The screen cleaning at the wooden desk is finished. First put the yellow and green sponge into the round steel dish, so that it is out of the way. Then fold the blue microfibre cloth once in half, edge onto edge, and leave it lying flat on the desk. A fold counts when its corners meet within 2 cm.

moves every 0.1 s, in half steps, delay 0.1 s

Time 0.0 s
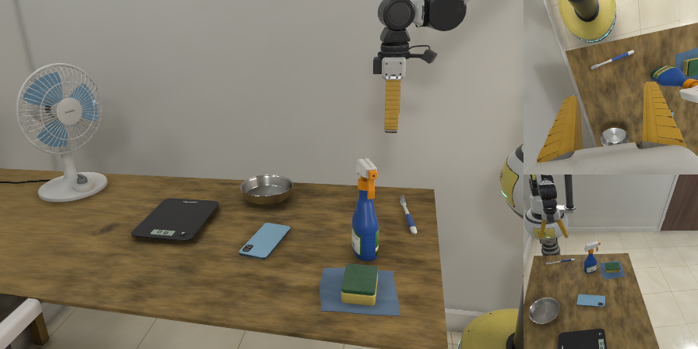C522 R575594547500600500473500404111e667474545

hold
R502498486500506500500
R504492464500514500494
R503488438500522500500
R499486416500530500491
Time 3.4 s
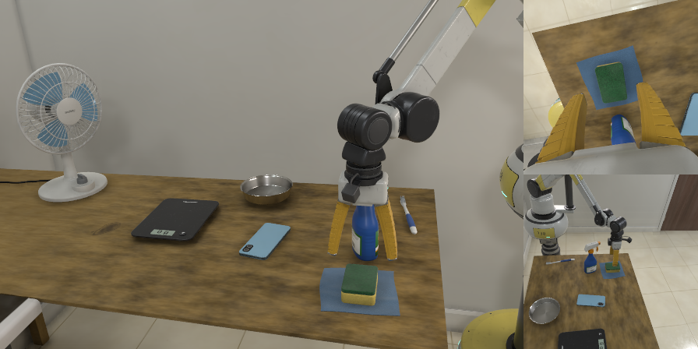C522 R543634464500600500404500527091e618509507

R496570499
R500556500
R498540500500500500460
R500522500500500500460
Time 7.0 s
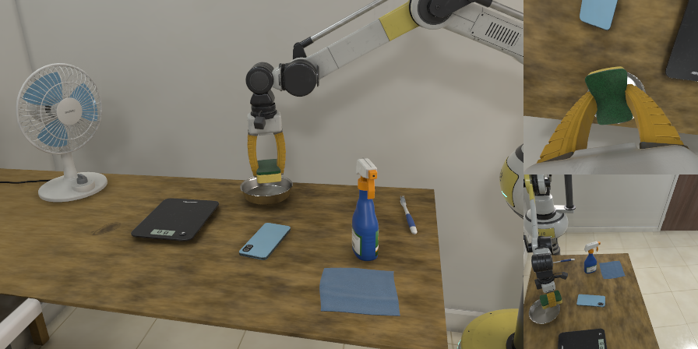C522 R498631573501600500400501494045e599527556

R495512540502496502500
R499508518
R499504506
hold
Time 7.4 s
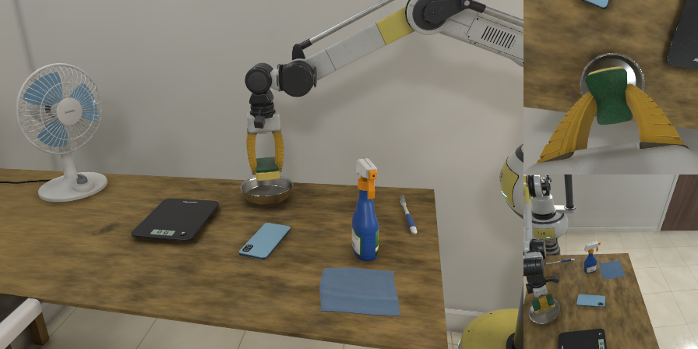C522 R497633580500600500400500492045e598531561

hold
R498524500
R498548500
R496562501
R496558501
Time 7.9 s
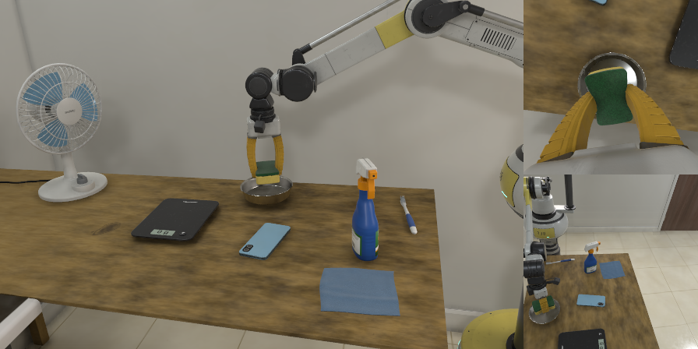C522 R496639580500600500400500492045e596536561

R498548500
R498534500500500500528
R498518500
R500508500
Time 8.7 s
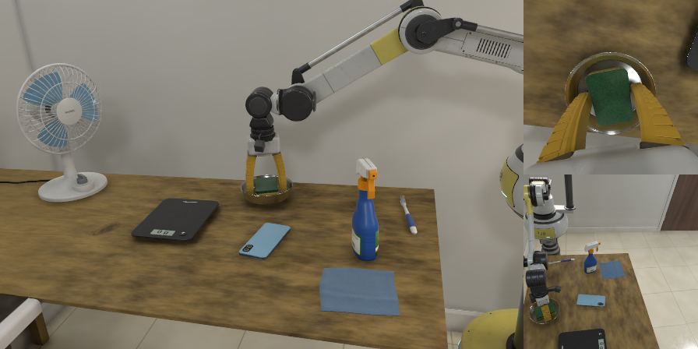C522 R496649580500600500400500492074e594541561

hold
R500476498
R499450494
R499426473
R499422451500502500500
R500446423500506500500
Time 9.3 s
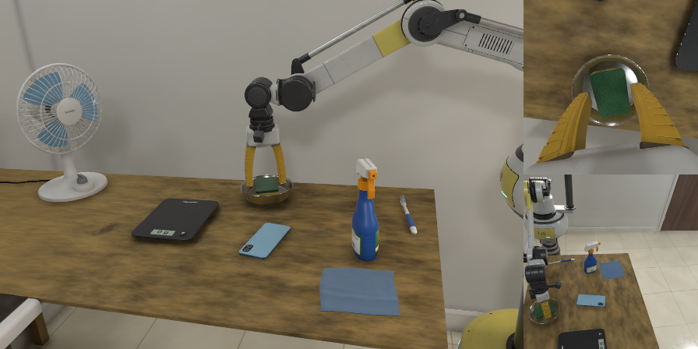C522 R496640578500600500400500492074e596536560

R503478403500508500493
R511500392500508500500
R521506392500508500486
R531510394498508500500
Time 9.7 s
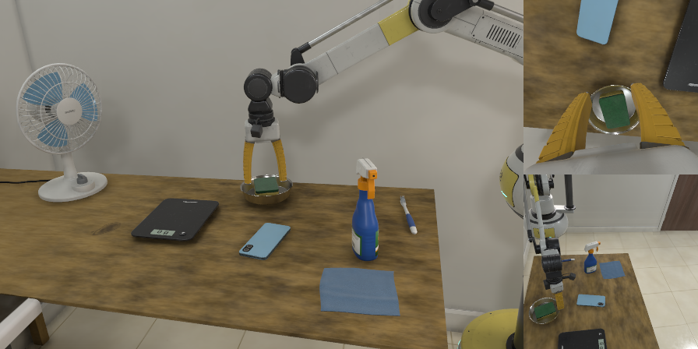C522 R496633560500600501400500497074e598528551

R535512396498510498492
R537512397498510498500
R538510399500508500492
R540512400498508500500
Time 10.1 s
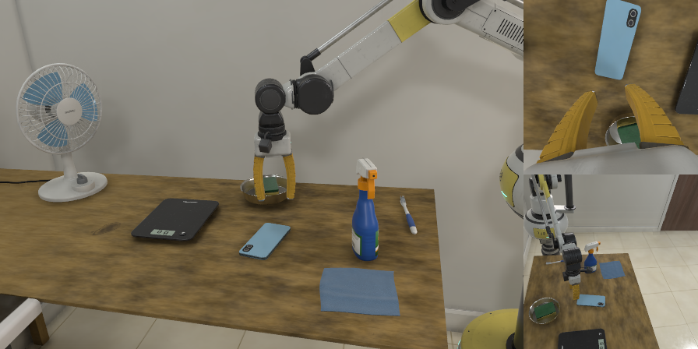C522 R504636535500600500400500505049e601521539

R540514400498508498492
R540514400498508498500
R541512398500508500493
R540512400500510500500
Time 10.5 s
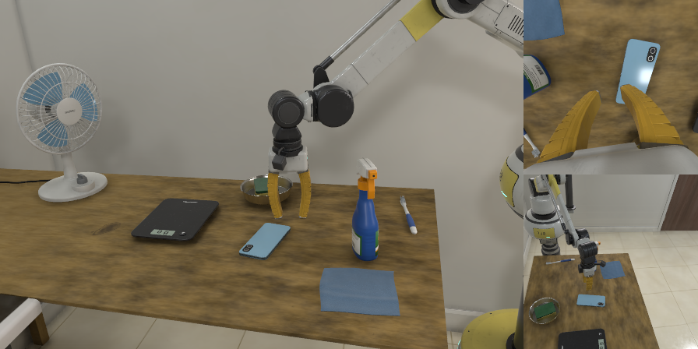C522 R511638517500600500400500510039e603519531

R541512398498510500497
R542512400498508498500
R544510402498508498500
R548510403498508500500
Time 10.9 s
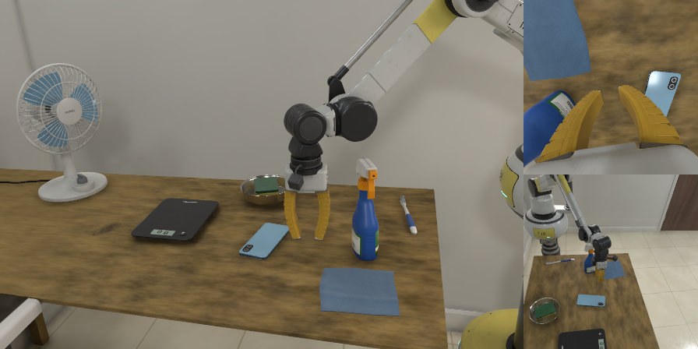C522 R520641496500600500401500516030e606518521

R551510406500508500500
R561508411500508500500
R566508416498508500500
R561516432
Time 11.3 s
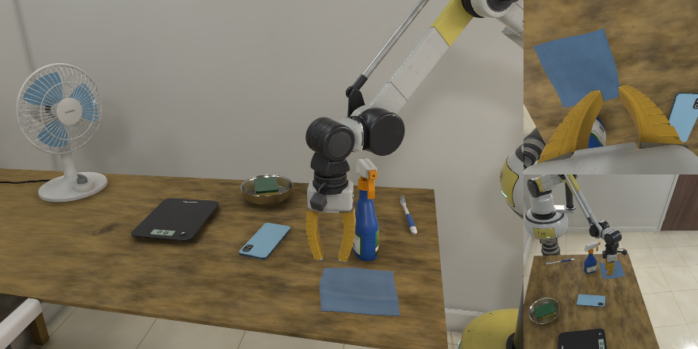C522 R531643476500600501402499522030e610517511

R547528452
R530536471
R515534486
R505520497
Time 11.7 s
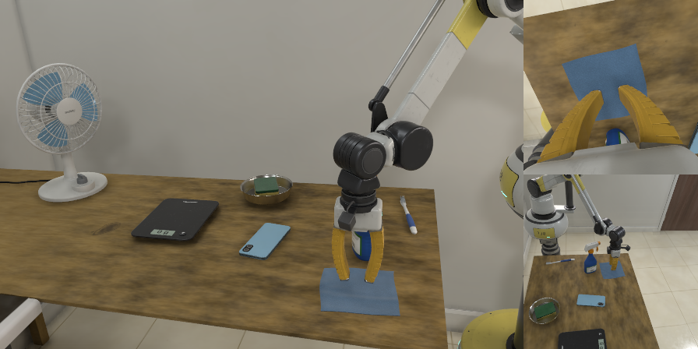C522 R541648465499600500403499524030e613518505

hold
hold
hold
R498502500
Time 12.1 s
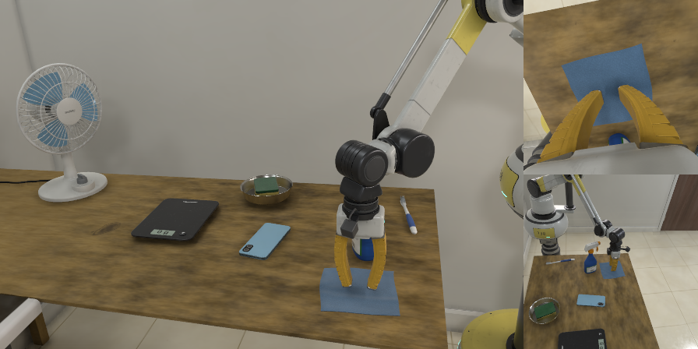C522 R541650464500600500403500524030e612520504

R498506500
R498508500
R500510500
R500510502
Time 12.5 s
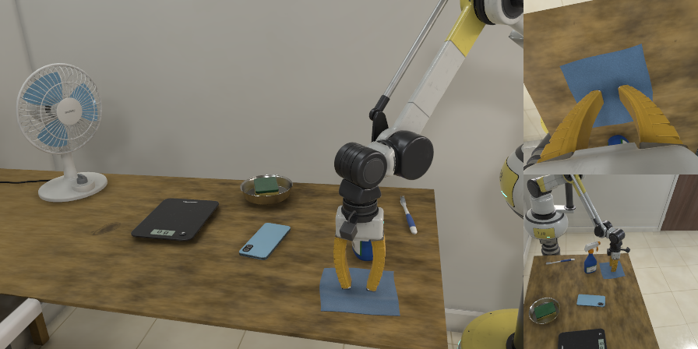C522 R541652464500600500403500524030e612521504

R500510500
R500510500
R500510500
R500500500
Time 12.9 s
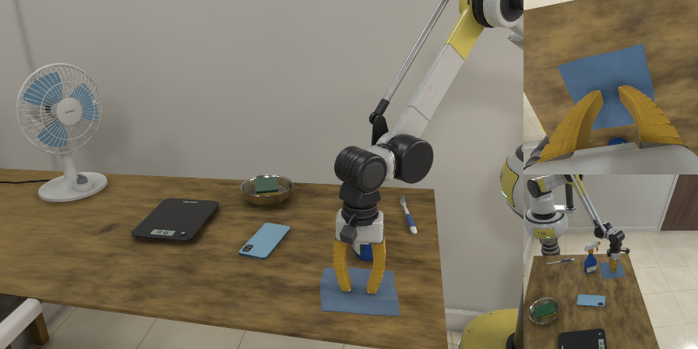C522 R541653464500600500403500524030e611522504

hold
hold
hold
hold
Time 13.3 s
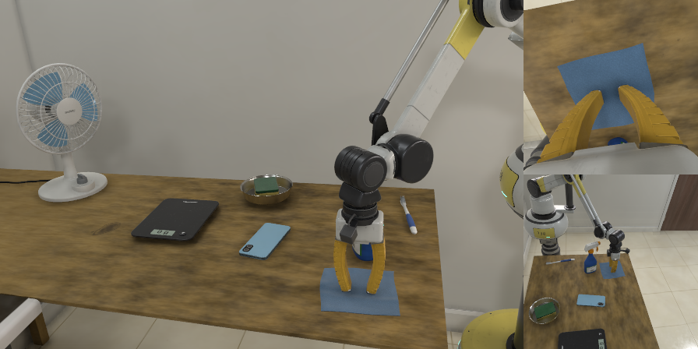C522 R541653464500600500403500524030e611522504

hold
R500502500500498500493
R500504500500498500490
R500504500500500500490
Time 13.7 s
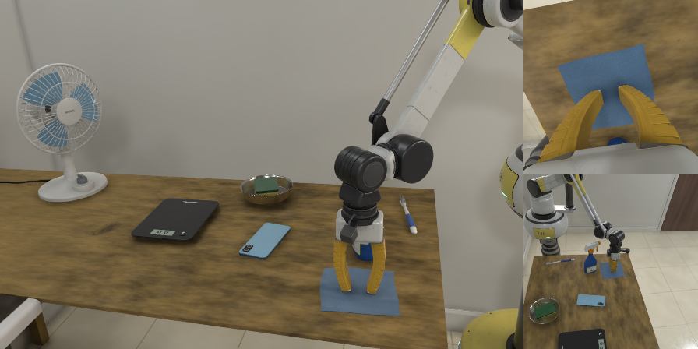C522 R541653464500600500403500523030e611522504

R500506500
hold
R500506500500500500490
R500506500500500500490
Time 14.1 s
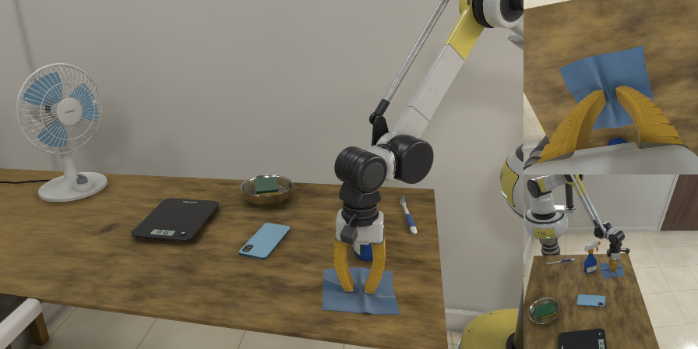C522 R541653464500600500403500523021e611522504

hold
hold
hold
R498504500500500500497
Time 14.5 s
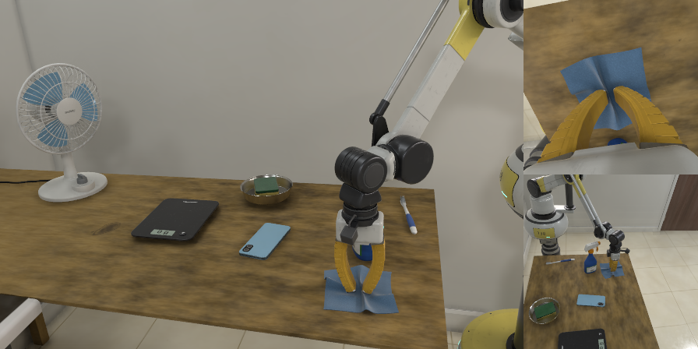C522 R541654464500600500403500523012e611522504

hold
hold
hold
R500504500500500500495
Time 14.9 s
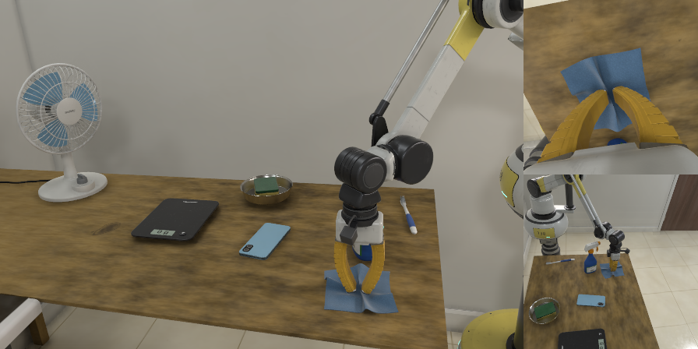C522 R541654464500600500403500523010e611522504

R500506500500500500495
hold
hold
hold
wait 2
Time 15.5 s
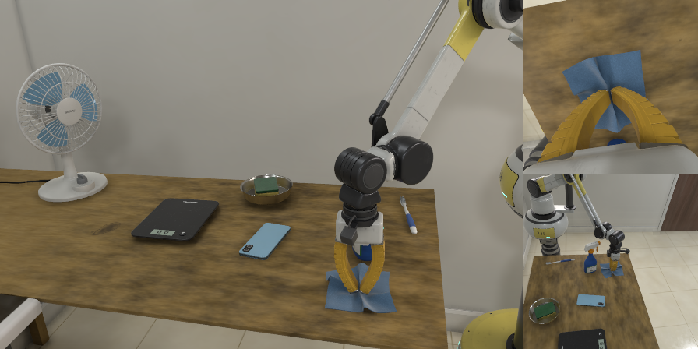C522 R541654464500600500403500523003e611522504

hold
R485460503501500496500
R464420508499500492500
R436414515498500489495
R413440523497500491500
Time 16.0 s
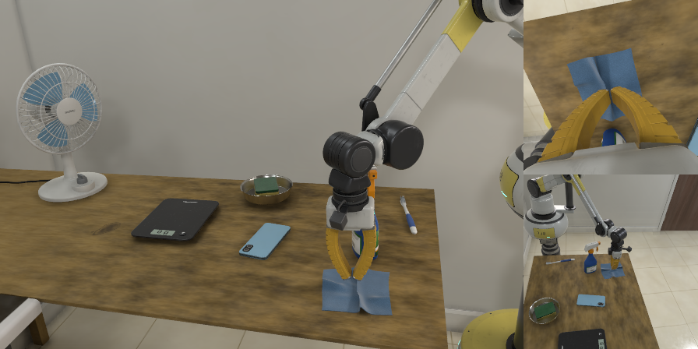C522 R537643465504600500403504523002e612519506

R398482524497500493500
R432506516
R472508507
hold
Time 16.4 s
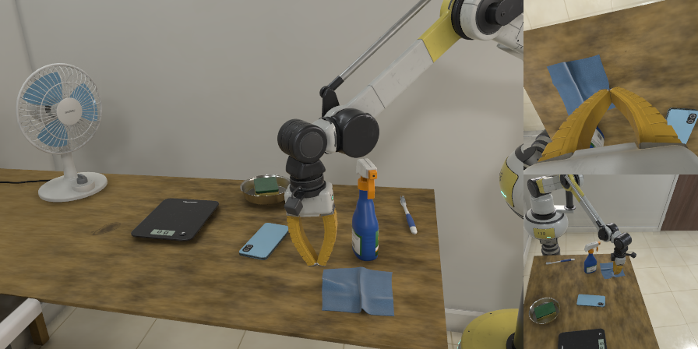C522 R521640469508600498403508523000e605528510

hold
hold
R519502495500498502514
R540504491501496504530
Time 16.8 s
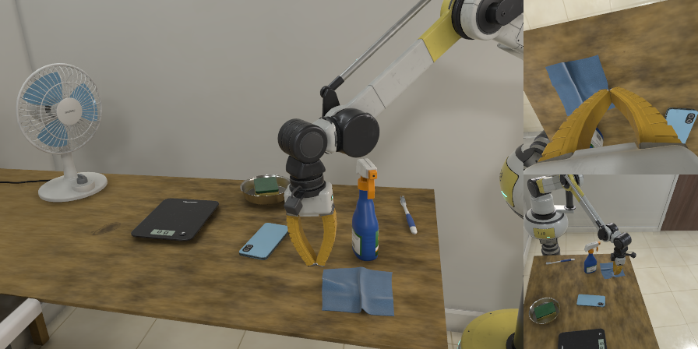C522 R521640469507600498403508523000e605528510

R562506485503496507500
R572510482503496509500
R576522481503494509500
R570534484
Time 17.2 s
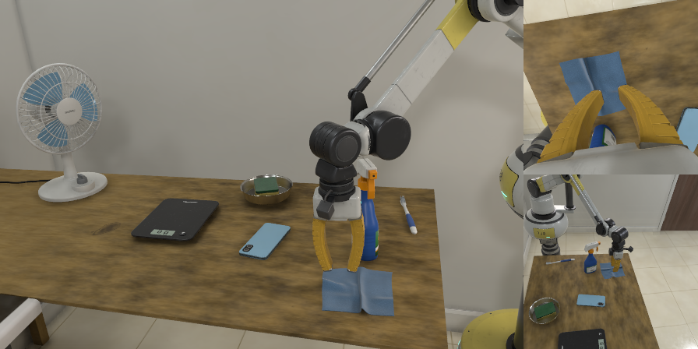C522 R534642466502600499402502520031e611519508

R545540488502498502500
R521540496
R506526499
hold
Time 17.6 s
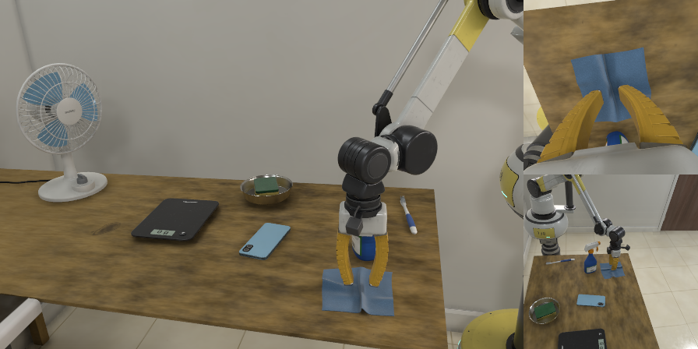C522 R542650464499600500402499518031e613518504

hold
hold
R500500500
R500504500
R498510500
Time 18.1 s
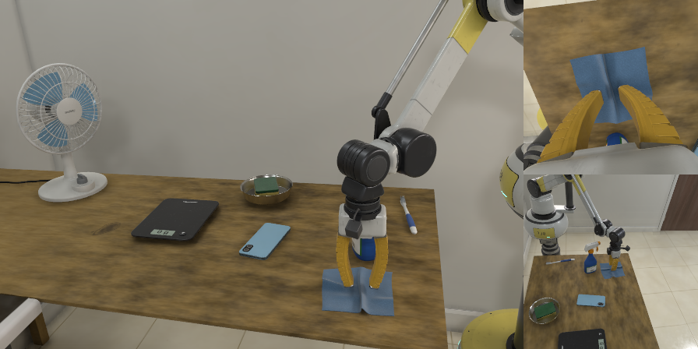C522 R542650464500600500402500518031e613519504

R498512500
R498512500
R500510500
R500510500
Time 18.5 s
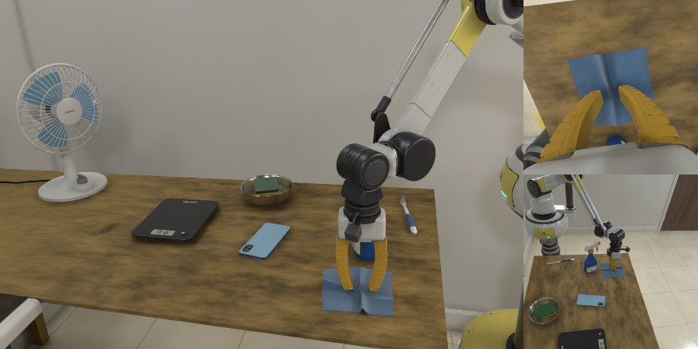C522 R542652464500600500402500518031e612521504

R500510500
R500510500
R500500500
hold
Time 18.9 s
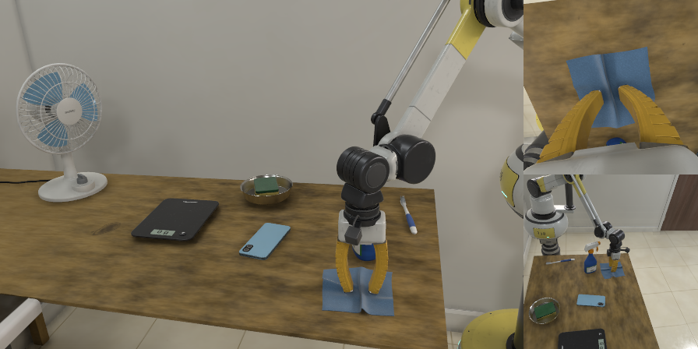C522 R542653464500600500402500518030e612521504

hold
hold
hold
hold
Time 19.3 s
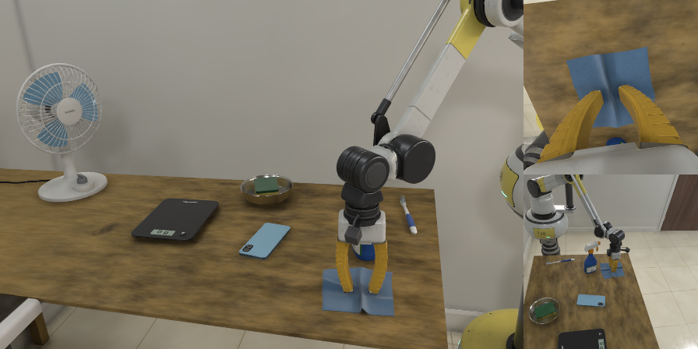C522 R542653464500600500402500518030e612521504

R500502500500500500493
R500504500500500500490
R500504500500500500490
R500506500500500500490
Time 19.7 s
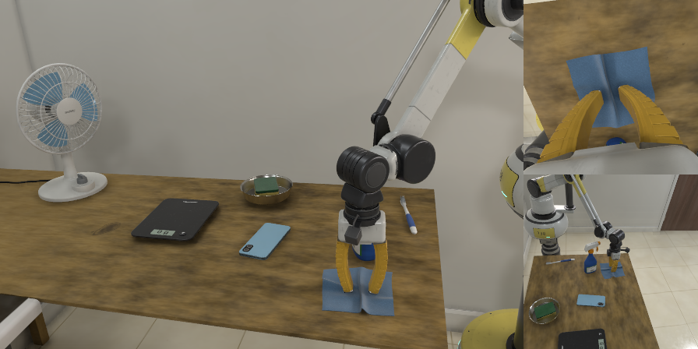C522 R542653464500600500402500518030e612521504

R498506500500500500490
R498506500500500500490
hold
hold
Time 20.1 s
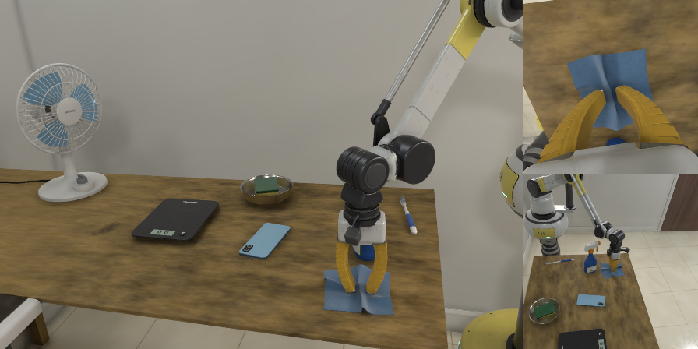C522 R542653464500600500402500518021e611522504

R500506500
R500504500500500500497
R500504500
hold
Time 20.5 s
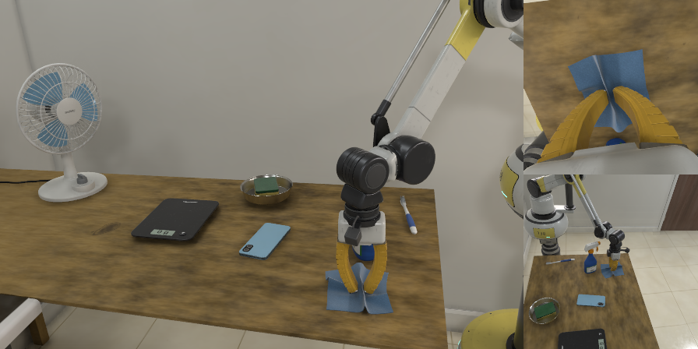C522 R542654464500600500402500518011e611522504

hold
R500506500500500500494
R500506500500500500494
hold
